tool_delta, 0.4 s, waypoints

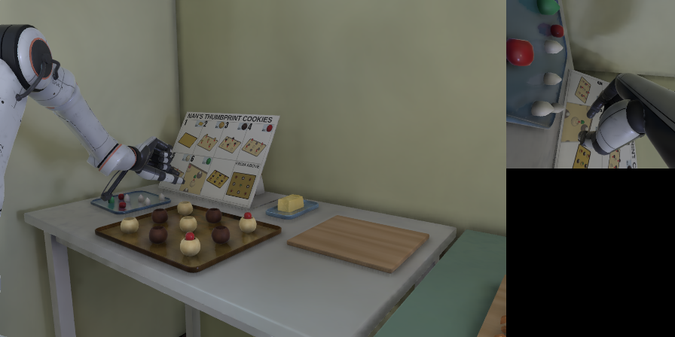R -245 266 1250, 73 47 49, -41 -26 87, 16, tips 21 40 177, 21 93 178, 9 62 105, -14 57 93, -30 55 84. Base. Camera 343, 0 19 98, 100 1 0

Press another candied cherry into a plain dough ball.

R486502475505516503501t500500500i500499500m499501500r500500500l500500500 B500500500
